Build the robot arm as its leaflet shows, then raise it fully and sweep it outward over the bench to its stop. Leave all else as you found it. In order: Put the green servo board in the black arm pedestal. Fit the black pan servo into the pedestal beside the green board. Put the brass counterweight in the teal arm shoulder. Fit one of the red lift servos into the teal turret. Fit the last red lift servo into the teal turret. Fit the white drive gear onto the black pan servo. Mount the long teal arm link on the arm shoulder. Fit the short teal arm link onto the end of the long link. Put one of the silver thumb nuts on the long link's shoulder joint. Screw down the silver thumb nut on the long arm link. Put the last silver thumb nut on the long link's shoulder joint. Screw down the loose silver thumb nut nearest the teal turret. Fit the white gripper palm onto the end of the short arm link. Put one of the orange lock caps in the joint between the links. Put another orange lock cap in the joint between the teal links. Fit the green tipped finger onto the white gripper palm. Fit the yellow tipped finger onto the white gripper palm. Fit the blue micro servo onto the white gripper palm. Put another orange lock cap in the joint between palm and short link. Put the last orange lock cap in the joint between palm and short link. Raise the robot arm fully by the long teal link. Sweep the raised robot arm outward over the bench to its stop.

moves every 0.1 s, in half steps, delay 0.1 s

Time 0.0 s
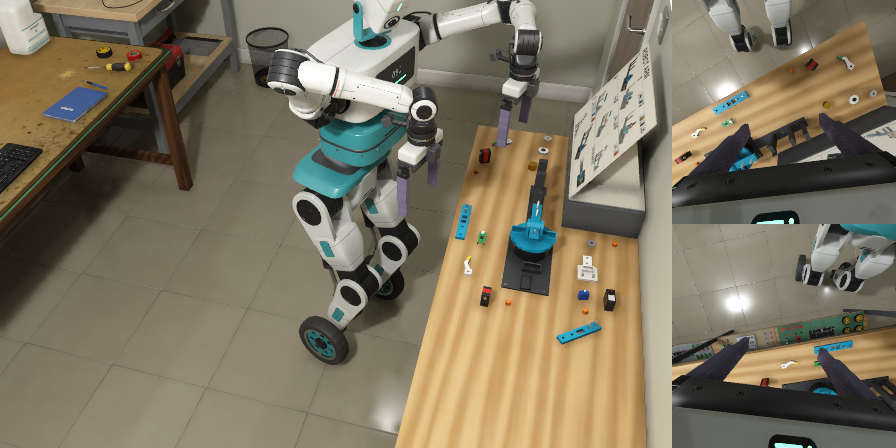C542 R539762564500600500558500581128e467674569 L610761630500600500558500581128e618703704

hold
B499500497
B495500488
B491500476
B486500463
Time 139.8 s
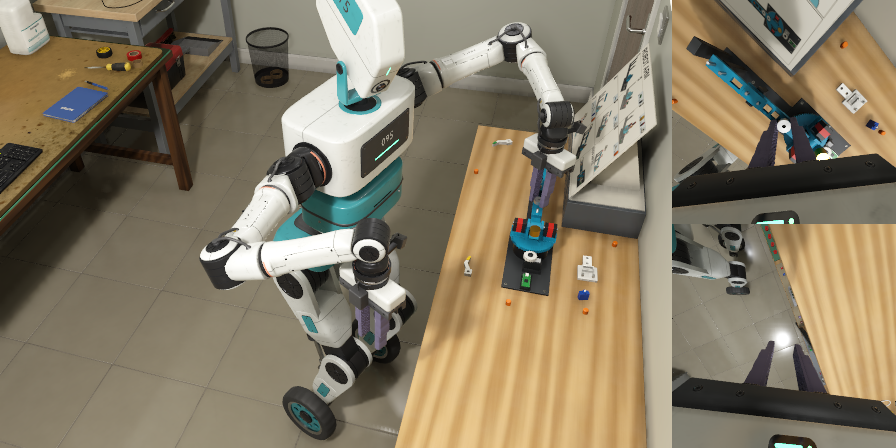C542 R508761456500600500568500427035e439721472 L621784584500600500548500413024e610707658

L500498500500610498500
L500500500500608500500
L500500500500608500500e502508500
L500500500500610500500
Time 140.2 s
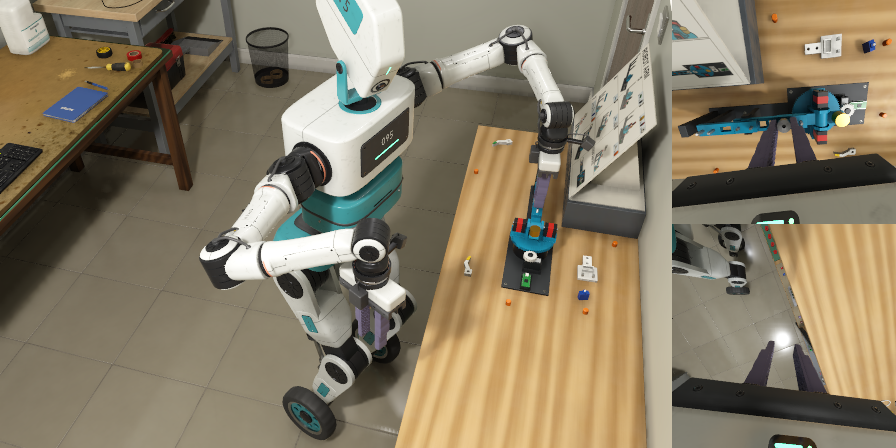C542 R508761456500600500568500427035e439721472 L621784584500600500469500405024e611709658

L500500500500610500500
L500500500498610500500e500504502
L500500500500610500500
L500500500500610500500
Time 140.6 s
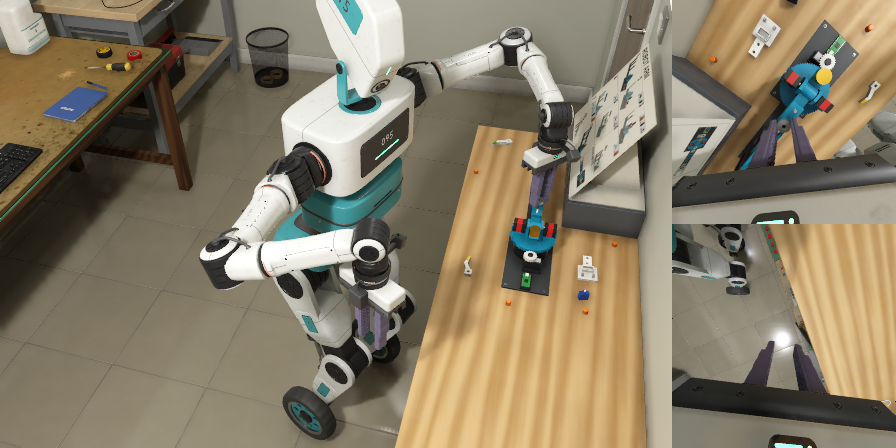C542 R507761456500600500568500427035e439721472 L621784584500600500409500459024e611711658

L500500500500610500500
L500500500500608500500
L500500500500608500500e500500500
L500498500500610500500
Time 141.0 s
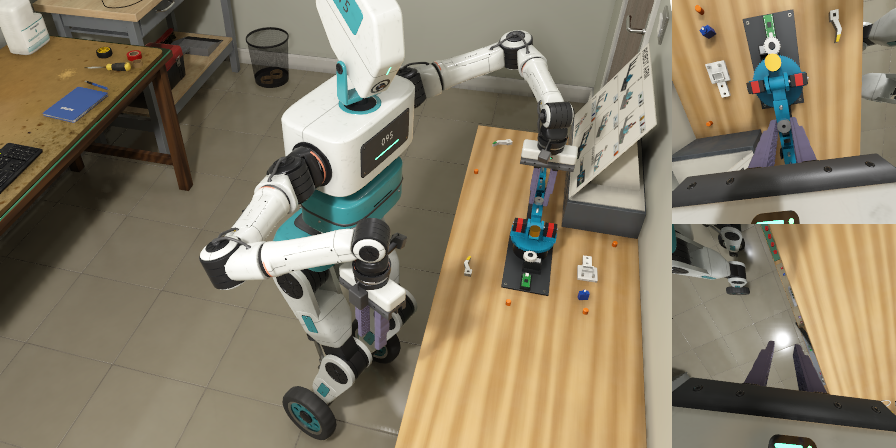C542 R508761456500600500568500427035e439721472 L621784584500600500408500539024e611713658

L500498500500610500500
L498498500500610500500
L500498500500610500500
L500498500500610500500e500500500
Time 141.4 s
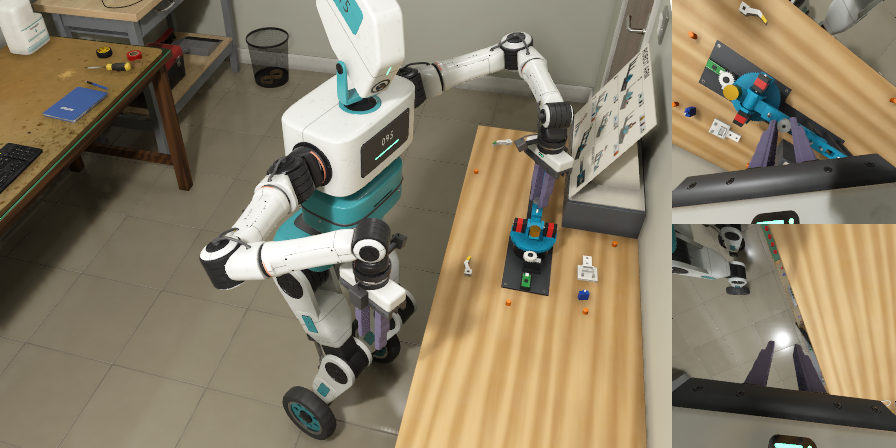C542 R508761456500600500568500427035e439721472 L621784584500600500468500595024e612714658

L500500500500610500500
L500500500500610500500
L500498500500608500500
L500498500500608500500e500502502
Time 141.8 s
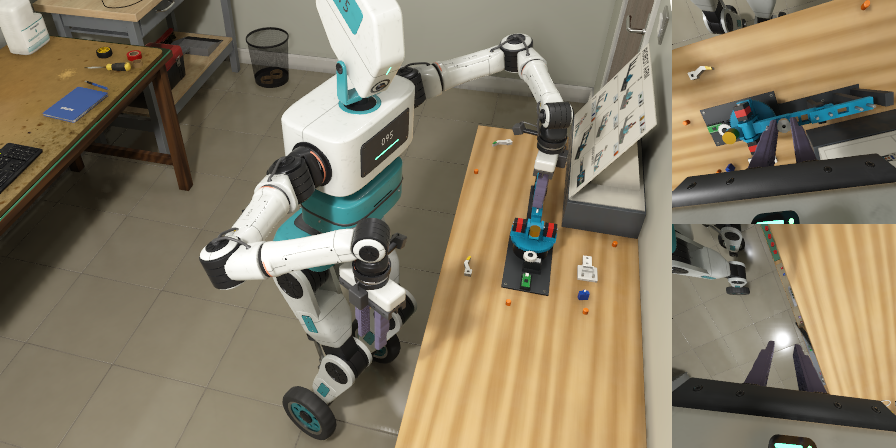C542 R508761456500600500568500427035e439721472 L621784584500600500548500588024e612715658

L500498500500606500500
L500498500500586500500
L500498500500562500500
L500498500500534500500
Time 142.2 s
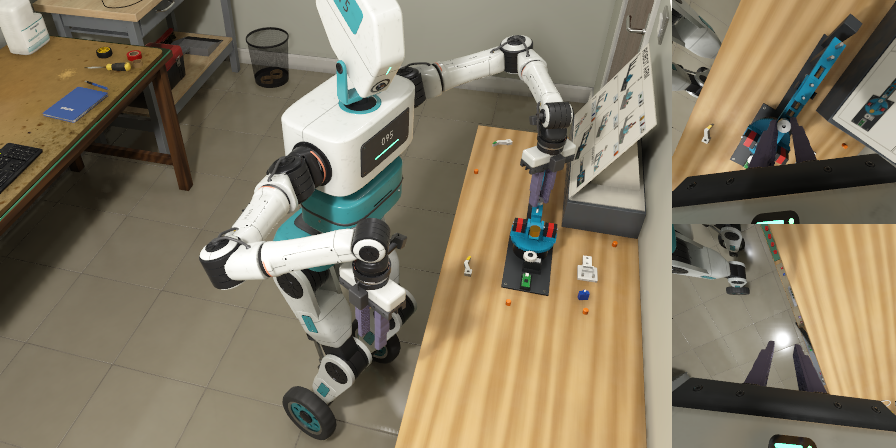C542 R508761456500600500568500427035e439721472 L621784584500600500593500536024e612716659

hold
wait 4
L498496500
hold
hold
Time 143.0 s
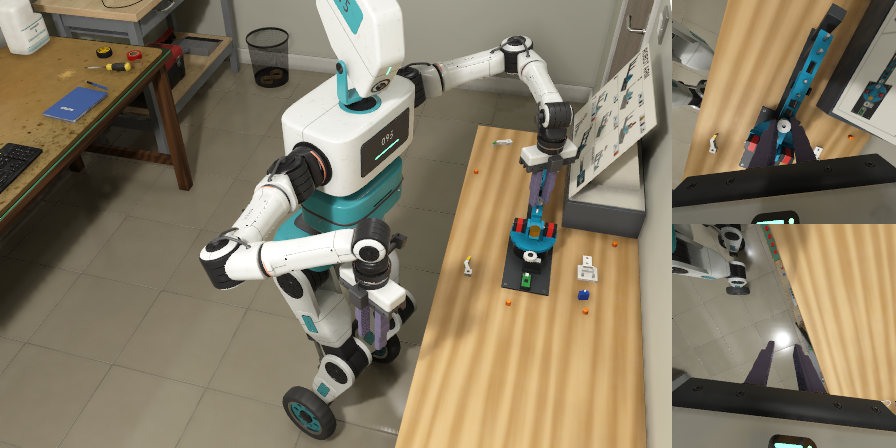C542 R508761456500600500568500427035e439721472 L621784584500600500596500527024e612717659

hold
L498496500500500500514
L498496500500500500508
hold
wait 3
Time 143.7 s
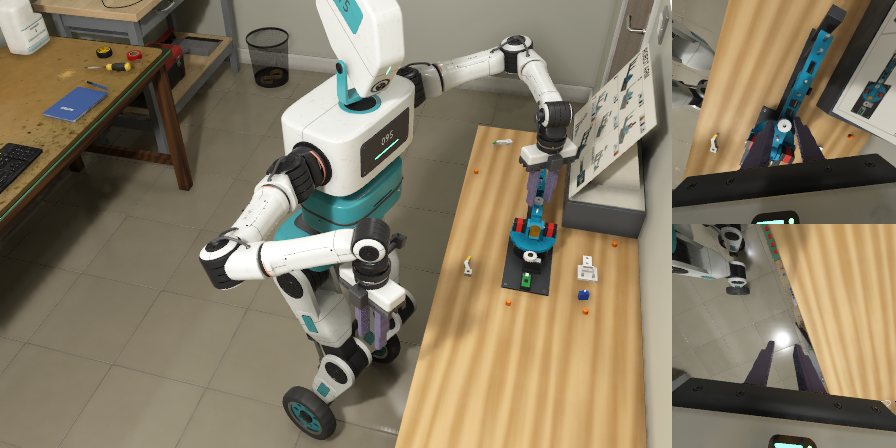C542 R507761456500600500568500427035e439721472 L621784584501600500596499527032e612716659

L502498500
L500490500
L500488500500484500500
L500494500500456500500
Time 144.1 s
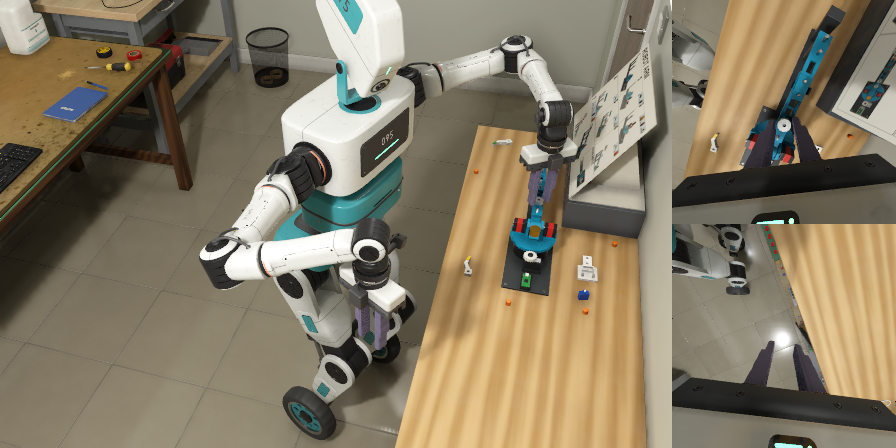C542 R508761456500600500568500427035e439721472 L621783584500600500596500527032e612716659

L502500500500428500500e498490500
L502500500500406500500
L500500500500394500500
L500500500500390500500
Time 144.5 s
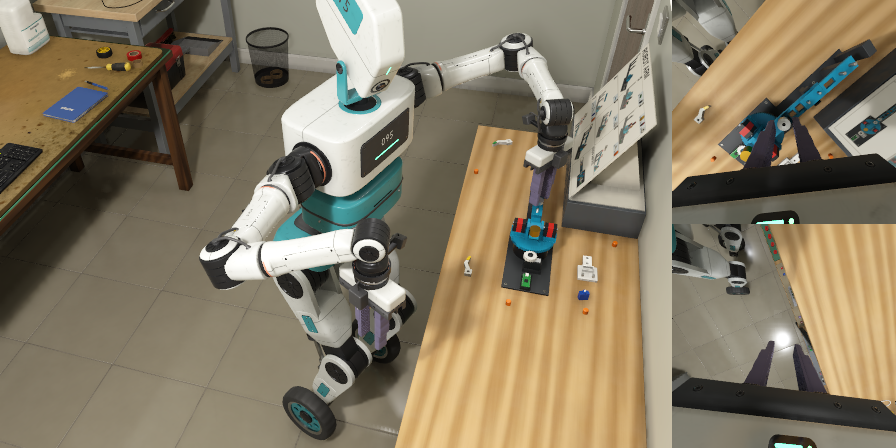C542 R507761456500600500568500427035e439721472 L621782584500600500571499570032e612715658

L500500500500390500500e498490500
L498500500500392500500
L498500500498392500500
L500500502498392500500
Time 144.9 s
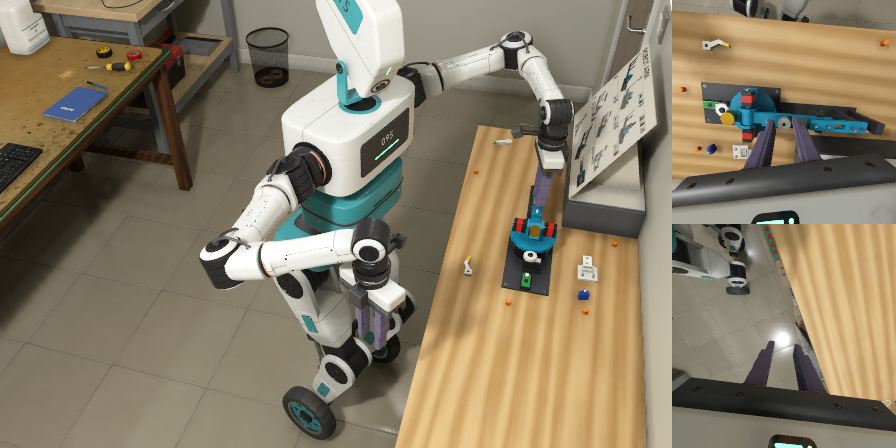C542 R507761456500600500568500427035e439721472 L621782584500600501497499600032e611713658

L500500502500390500500e498490500
L500500500500390500500
L500498498500392500500
L500500500500392500500e498492498
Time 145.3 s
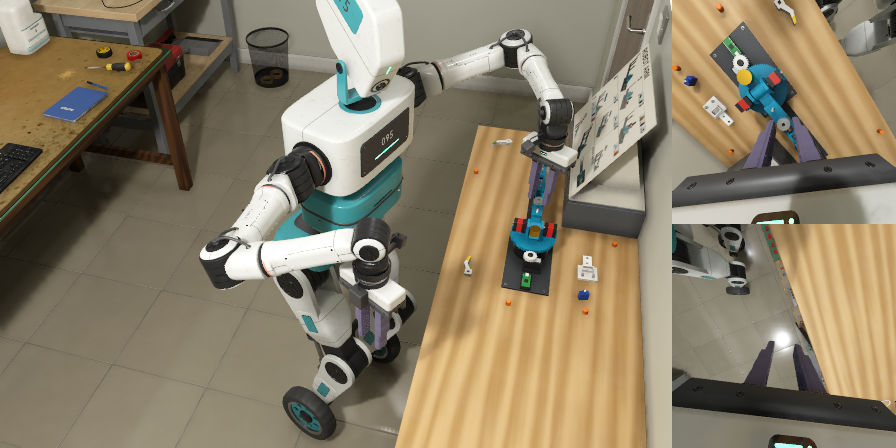C542 R508761456500600500568500427035e439721472 L621782584500600500424500565032e611712658

L500500500500390500500
L500500500500390500500
L500498500500392500500e496488504
L500500500500392500500
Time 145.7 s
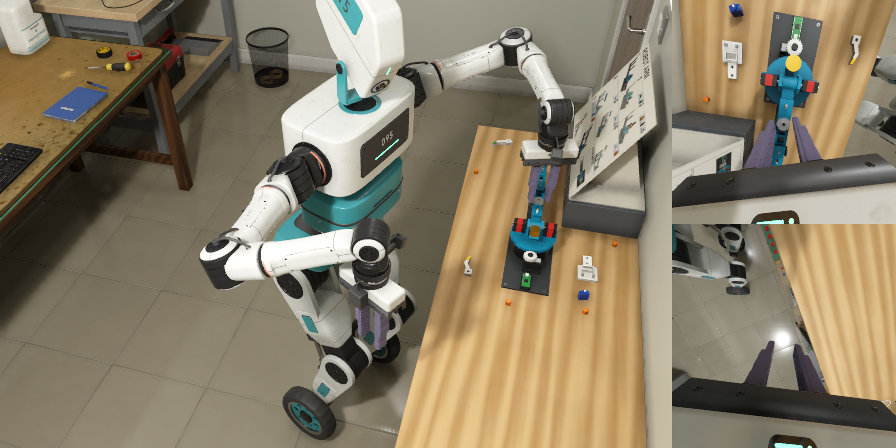C542 R507761456500600500568500427035e439721472 L621782584500600500401500488032e611711658

L500500500500390500500
L500500500500390500500
L500500500500392500500e496488500
L500500500500392500500
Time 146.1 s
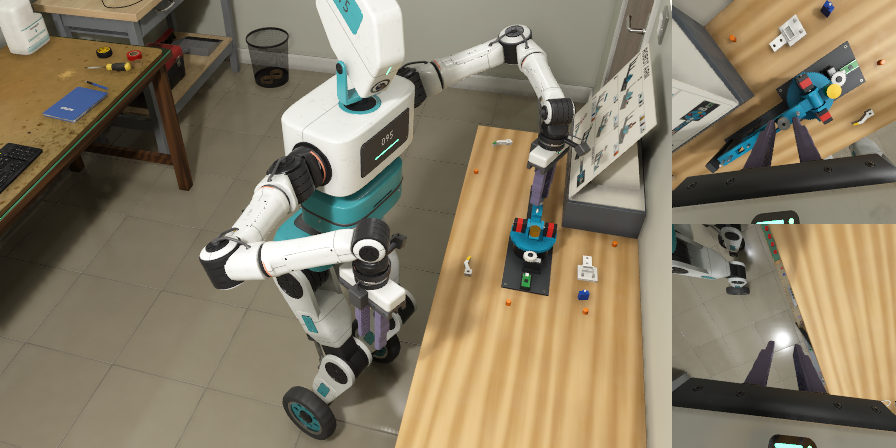C542 R508761456500600500568500427035e439721472 L621782584499600500441500419032e610709658

L500498500500390498500
L500500500500390500500
L500502500500392500500e498488496
L500500500500392500500
